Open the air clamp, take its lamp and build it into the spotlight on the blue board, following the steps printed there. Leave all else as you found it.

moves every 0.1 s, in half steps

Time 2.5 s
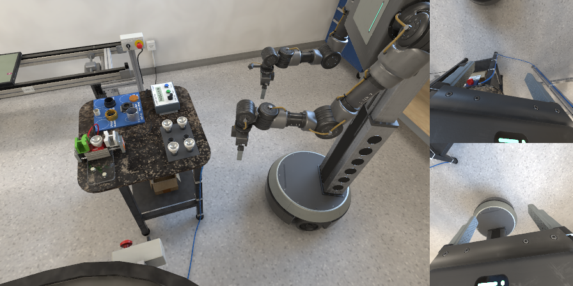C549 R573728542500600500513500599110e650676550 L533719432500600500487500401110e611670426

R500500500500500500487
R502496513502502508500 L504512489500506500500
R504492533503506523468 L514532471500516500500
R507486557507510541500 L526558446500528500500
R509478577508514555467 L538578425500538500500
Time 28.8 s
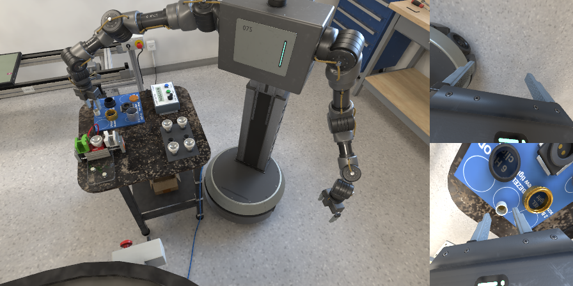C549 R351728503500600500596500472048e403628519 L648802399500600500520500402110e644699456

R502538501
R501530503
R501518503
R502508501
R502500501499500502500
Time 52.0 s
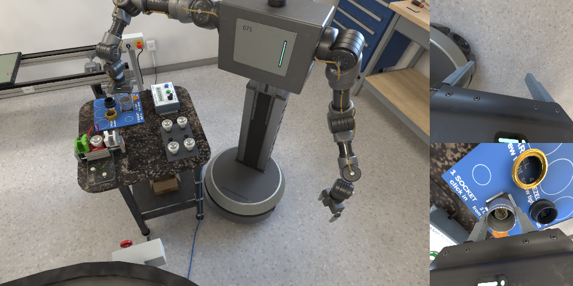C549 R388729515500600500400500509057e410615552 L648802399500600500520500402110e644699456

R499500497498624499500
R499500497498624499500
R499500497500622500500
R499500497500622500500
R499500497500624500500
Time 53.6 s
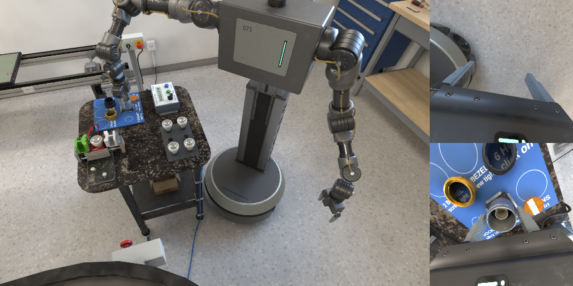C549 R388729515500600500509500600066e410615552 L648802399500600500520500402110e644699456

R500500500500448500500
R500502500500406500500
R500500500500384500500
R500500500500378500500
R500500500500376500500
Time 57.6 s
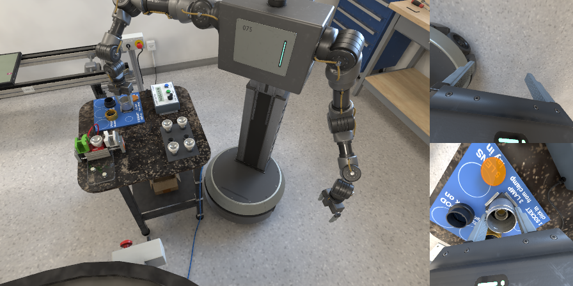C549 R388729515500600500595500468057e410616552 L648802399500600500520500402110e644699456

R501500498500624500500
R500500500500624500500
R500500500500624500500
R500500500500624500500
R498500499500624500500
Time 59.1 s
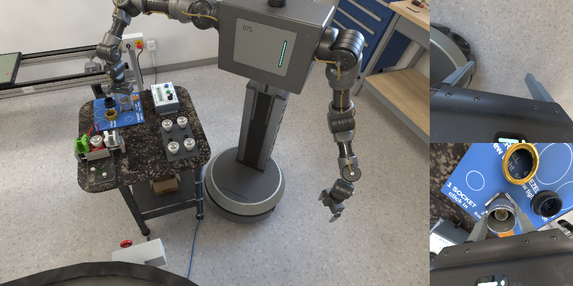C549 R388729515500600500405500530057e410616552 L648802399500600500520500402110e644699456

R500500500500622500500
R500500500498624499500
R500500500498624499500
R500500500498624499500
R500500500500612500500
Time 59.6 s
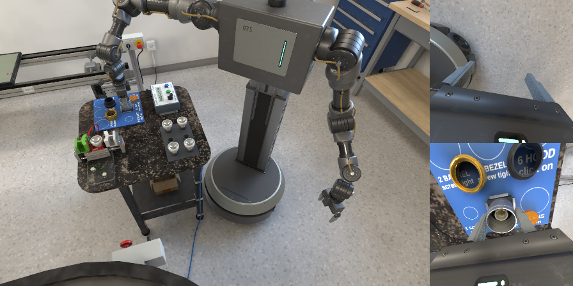C549 R388729515500600500477500597057e410616552 L648802399500600500520500402110e644699456

R500500500500574500500
hold
hold
R500500500498500499500
hold
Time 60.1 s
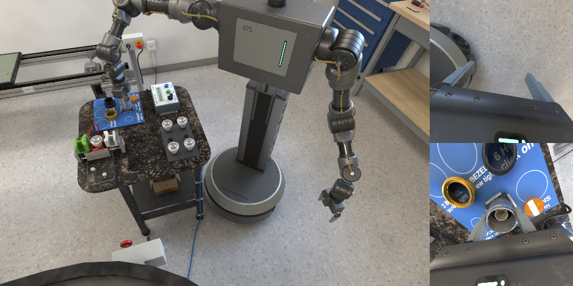C549 R388730515500600500509500600057e410616552 L648802399500600500520500402110e644699456

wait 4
R501500498
hold
hold
R501500498500500500514
R499500497500500500509
hold
hold
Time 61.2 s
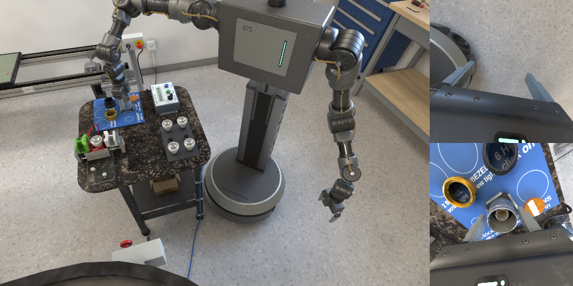C549 R388730515500600500509500600066e410616552 L648802399500600500520500402110e644699456

R500500500498490499500
R500500500500454500500
R500500500500414500500
R501500498500392500500
R500500500500386500500
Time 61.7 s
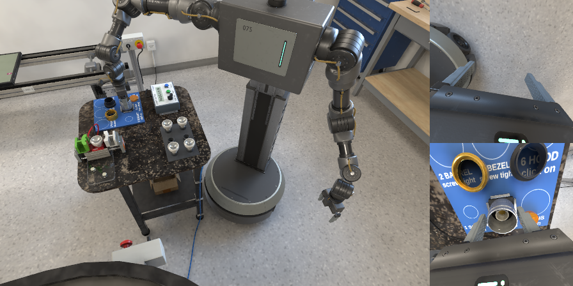C549 R388730515500600500454500589066e410616552 L648802399500600500520500402110e644699456

R500500500499386502500
R501500503500386500500
R501500503500388500500
R500500500500386500500
R500500500500384500500
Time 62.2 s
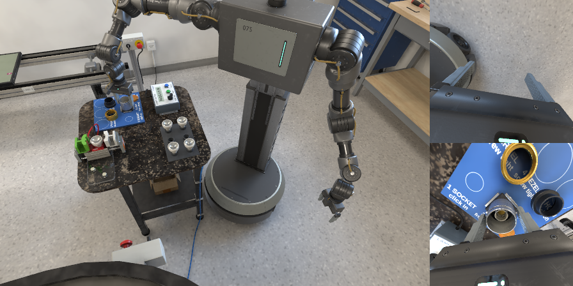C549 R388730515500600500401500513066e410616552 L648802399500600500520500402110e644699456

R500500500500386500500
R500500500500386500500
R500500500500386500500
R500500500500386500500
R500500500500386500500
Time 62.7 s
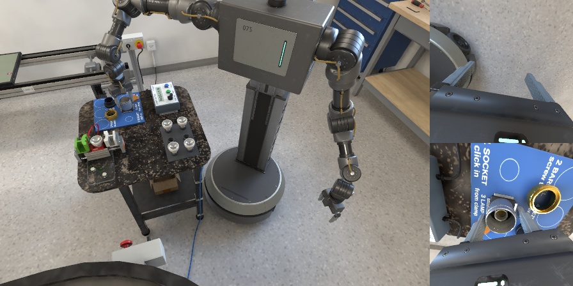C549 R388730515500600500432500426066e410616552 L648802399500600500520500402110e644699456

R500500500500386500500
R500500500499386502500
R501500498498386499500
R501500498500386500500
R501500498500386500500
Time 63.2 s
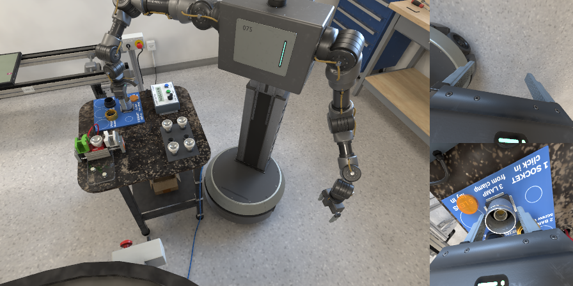C549 R388730515500600500521500402066e410616552 L648802399500600500520500402110e644699456

R500500500499384502500
R500500500500386500500
R500500500500386500500
R500500500500386500500
R500500500500396500500
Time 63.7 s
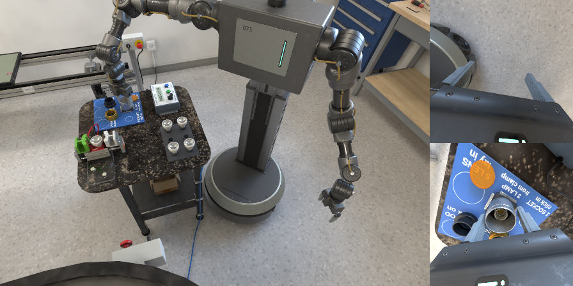C549 R388730515500600500592500461066e410617552 L648802399500600500520500402110e644699456

R500498500500432500500
hold
hold
R500500500500500500460
R500500500500500500460
R500500500500500500460
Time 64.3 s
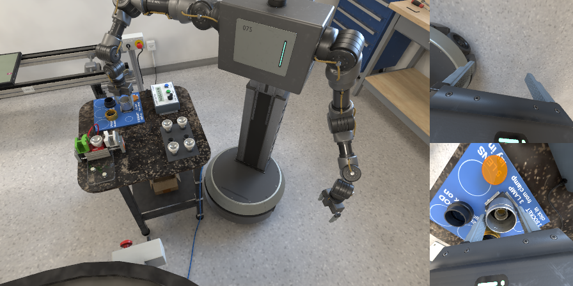C549 R388730515500600500598500481059e410616552 L648802399500600500520500402110e644699456

R500500500500500500460
R500500500500510500490
R500500500500546500490
R500500500500584500490
R500500500500606500500
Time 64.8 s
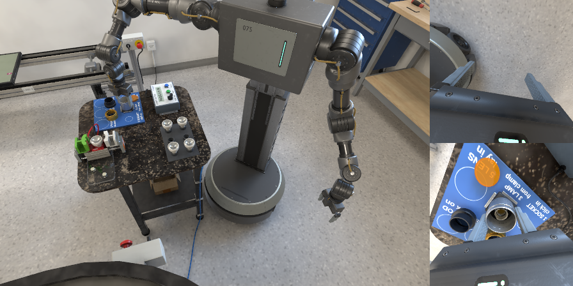C549 R388730515500600500593500463057e410616552 L648802399500600500520500402110e644699456

R502500501500610500500
R503500499500612500500
R503500499500612500500
R503500499500612500500
R503500499500610500500
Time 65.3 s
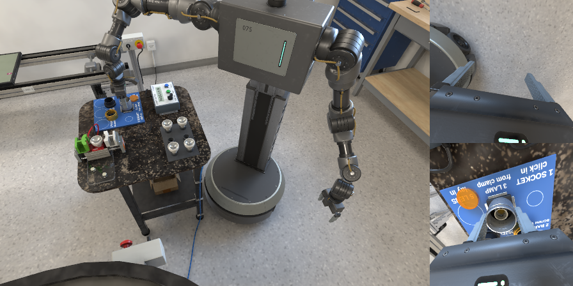C549 R388730515500600500517500401057e410616552 L648802399500600500520500402110e644699456

R504500498500610500500
R504500498500612500500
R502500497498612499500
R503502495498612499500
R503500495498610499500
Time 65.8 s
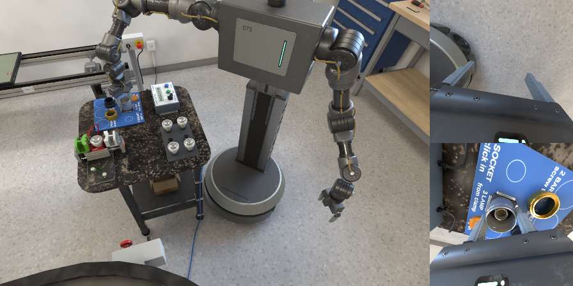C549 R388730515500600500438500422057e410616552 L648802399500600500520500402110e644699456

R503500495500610500500
R503500495500610500500
R501500494498610499500
R501502494498614499500
R498502499500606500500
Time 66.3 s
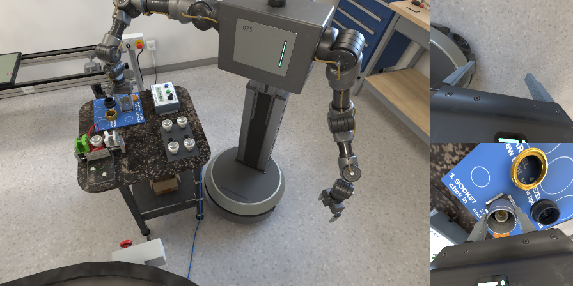C549 R388730515500600500401500512056e410616552 L648802399500600500520500402110e644699456

R499502502500568500490
R501500503501530498490
R501500503500508500490
R502500501500502500490
hold
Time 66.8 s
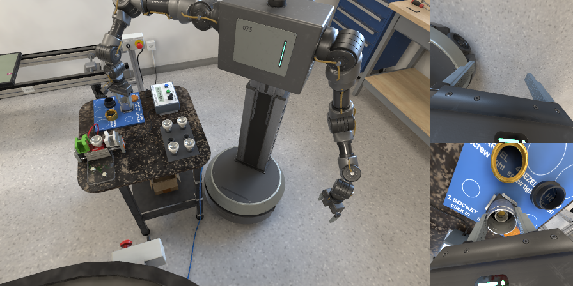C549 R388730515500600500409500540057e410616552 L648802399500600500520500402110e644699456

hold
R502500501500546500500
R502500501500584500500
R502500501500574500500
R500500500500536500490
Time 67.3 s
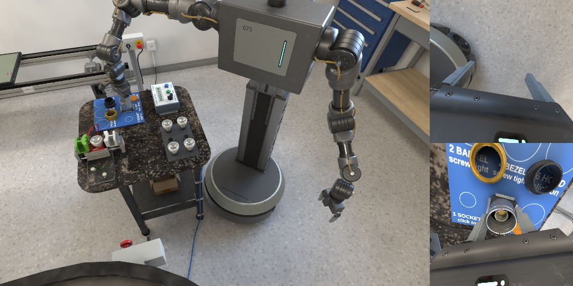C549 R388730515500600500431500572058e410616552 L648802399500600500520500402110e644699456

R500500500501510498490
R499500497500504500490
hold
hold
hold
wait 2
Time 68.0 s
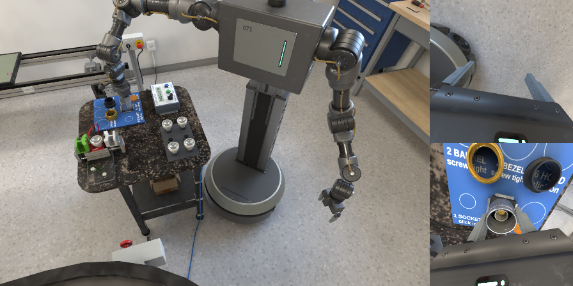C549 R388730515500600500432500574057e410616552 L648802399500600500520500402110e644699456

R501500498500546500500
R501500498500592500500
R501500498498620499500
R501500498498618499500
R501500498498580499500
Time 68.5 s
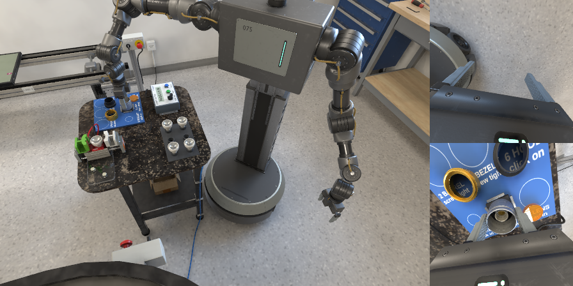C549 R388730515500600500499500600058e410616552 L648802399500600500520500402110e644699456

hold
hold
hold
R501500498500500500515
R501500498500500500512
hold
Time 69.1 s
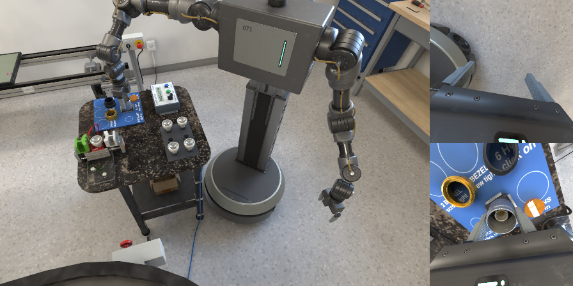C549 R388730515500600500507500600065e410617552 L648802399500600500520500402110e644699456

hold
hold
hold
R499500502500456500497
R499500502500410500500
R500500500500382500500
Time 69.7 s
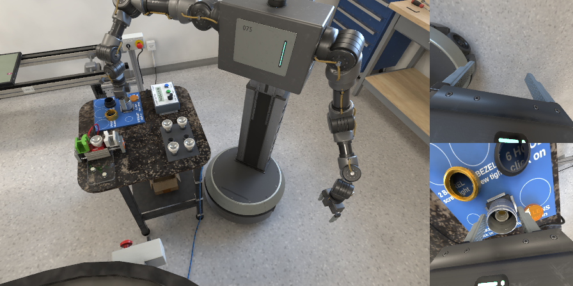C549 R388730515500600500490500599066e410617552 L648802399500600500520500402110e644699456

R500500500500386500500
R500500500500424500500
R500500500500468500500
R502500501500494500500
R502500501500500500460
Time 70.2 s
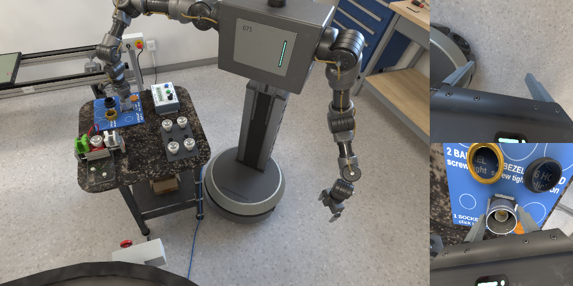C549 R388730515500600500432500574066e410617552 L648802399500600500520500402110e644699456

R500498500500500500460
R500498500500500500460
R499500497500500500460
R499500497500500500490
R499500497500500500490
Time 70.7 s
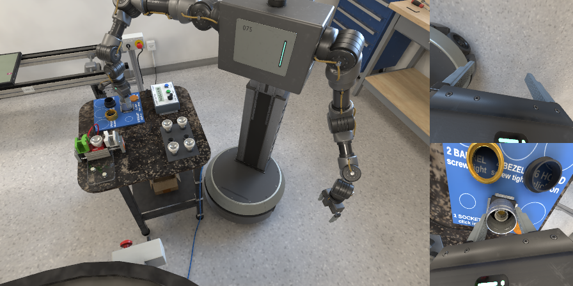C549 R388730515500600500432500574057e410617552 L648802399500600500520500402110e644699456

R501500498500506500490
R501500498500530500500
R501500498500560500500
R501500498500578500500
R501500498498584499500
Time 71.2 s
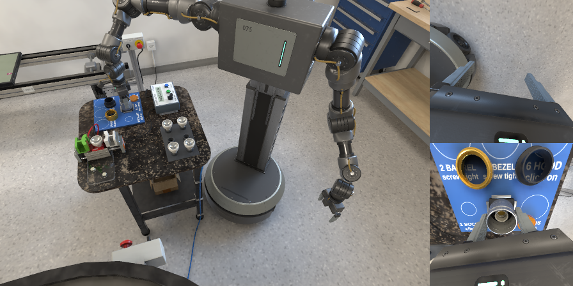C549 R388730515499600500451500587058e410617552 L648802399500600500520500402110e644699456

R503500499500586500500
R503500499500580500500
R501500498498556499500
hold
R501500498500506500500
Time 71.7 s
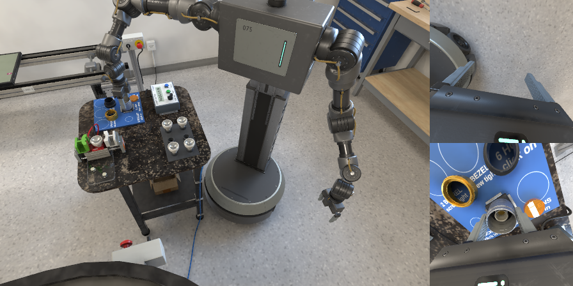C549 R388730515500600500506500600057e410617552 L648802399500600500520500402110e644699456

hold
hold
R501500498500500500514
R501500498500500500512
hold
hold
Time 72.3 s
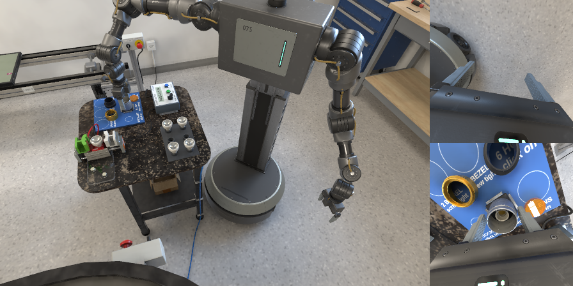C549 R388730514500600500507500600069e410617552 L648802399500600500520500402110e644699456

hold
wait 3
R499474502500492500500
R499450497500484500500
R494434478500480500500
R493440452500480500500
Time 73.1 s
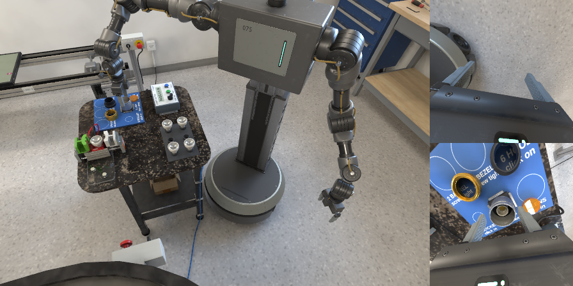C549 R388724514500600500501500600069e410611553 L648802399500600500520500402110e644699456

R486454420500482500500
R482472399500486500500
R478482386501490498500
R478484381501492498500e482592411
R480484378500492500500e479562396
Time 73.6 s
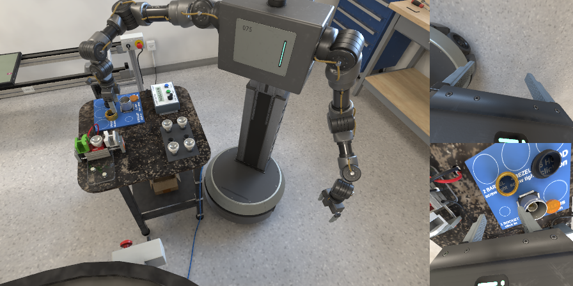C549 R383715490501600500488500599069e408628542 L648802399500600500520500402110e644699456

R480484378500490500500e477524388
R481484381500490500500e477500383
R479482380500490500500e482488379
R478480381499492502500e488482380
R477482383501492503500e497480376
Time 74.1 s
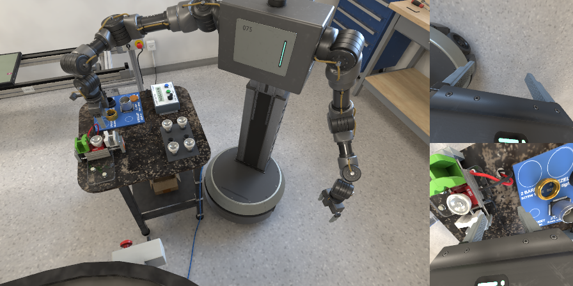C549 R379711461501600500480501598069e403629513 L648802399500600500520500402110e644698456

R479486391501492503500e504478377
R482492402500492500500e510472386
R487504430500494500500e511478412
R490514457e512488442
R495514481
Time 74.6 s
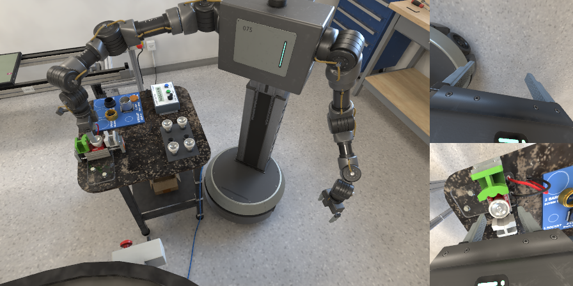C549 R375710441501600500475500597069e405624489 L648802399500600500520500402110e644699456

R497506494499500502500
R500502500
hold
R501500498
R501508498
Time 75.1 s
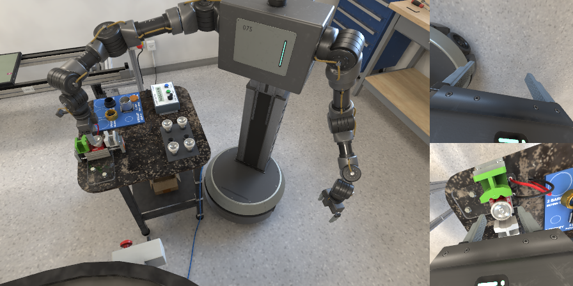C549 R374711440500600500475500597069e406624488 L648802399500600500520500402110e644698456

R504522498
R503532499
R503532499
R502524501
R501512503
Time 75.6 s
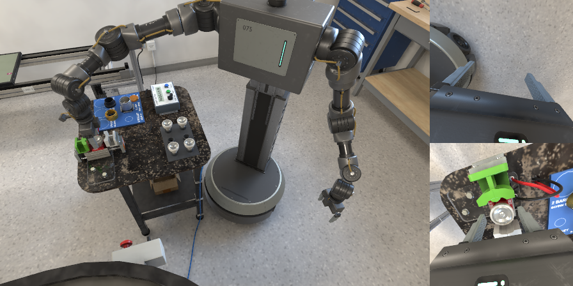C549 R375717440500600500475500597069e407628486 L648802399500600500520500402110e644698456

hold
hold
R500500500500500500475
hold
hold
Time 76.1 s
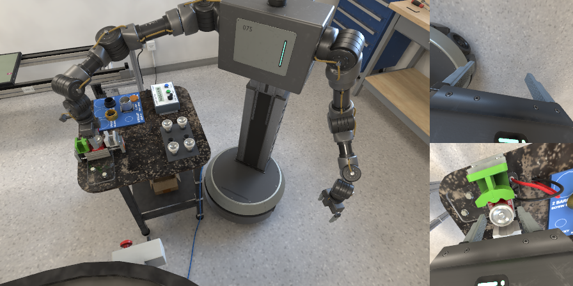C549 R375718440500600500475500597061e407628487 L648802399500600500520500402110e644698456

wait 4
R501500498
hold
hold
hold
R500472500
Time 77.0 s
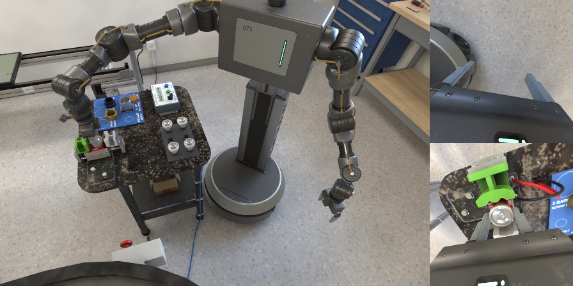C549 R375718440500600500475500597049e407628486 L648802399500600500520500402110e644698456

R500442500e489460515
R500414500e486436520
R502408508500496500500e485422522 L502500501
R506424526500480500500e484432539
R509454549500456500500e484448560
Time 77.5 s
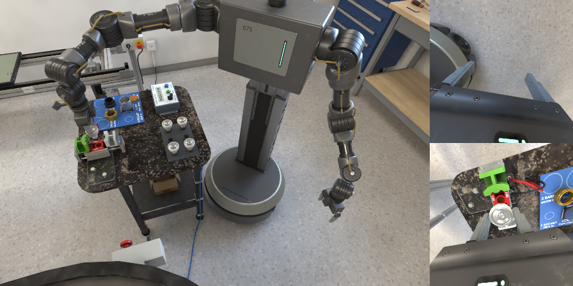C549 R375700441499600500470500595049e404614492 L648802399500600500520500402110e644698456

R513486581501426498500 L498500499
R517504602501404498500
R521514616500392500500
R522514619500388500500
R523514617500388500500 L502500501
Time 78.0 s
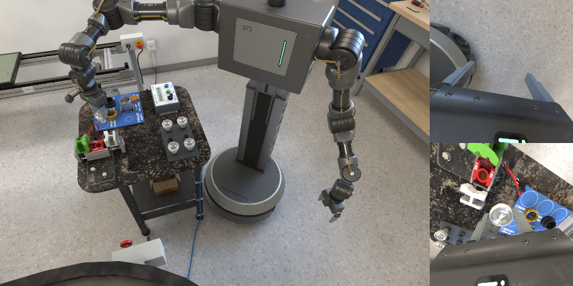C549 R379700465499600500412500547049e402611518 L648802399500600500520500402110e644698455

R523516617501388498500
R523516617500388500500
R522516619500388500500
R521516620500388500500
R522516619500388500500 L500500500
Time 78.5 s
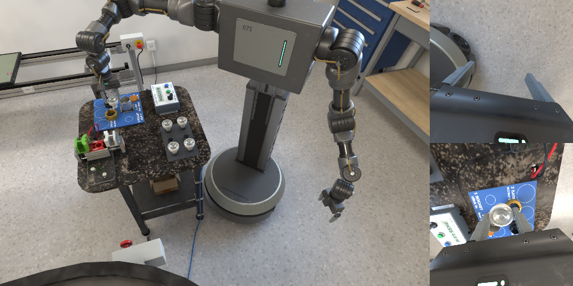C549 R385704494500600499410500456049e407612545 L648802399500600500520500402110e644698456

R520518606500394500500
R517522591500404500500e538508570
R512528564502432501500e527508545 L500500500
R507536541500464500500e515512522
R503540523500486500500e501506503
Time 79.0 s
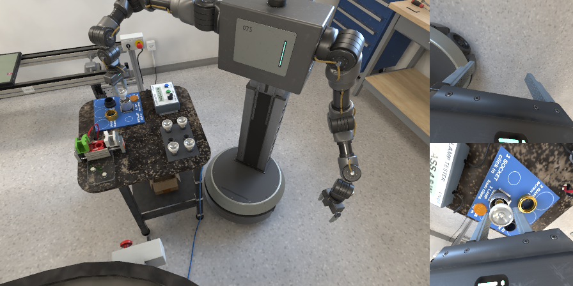C549 R388711513500600500457500410049e415613560 L648802399500600500520500402110e644699456

R501540510
R501526503
hold
hold
hold
